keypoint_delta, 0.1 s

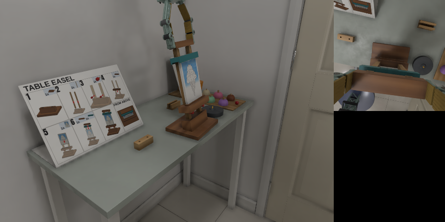R 56 120 1000, 18 98 -12, 56 0 83, 139. Camera 486, -1 39 92, 100 2 0

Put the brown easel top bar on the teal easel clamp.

R501505499506499508495499492
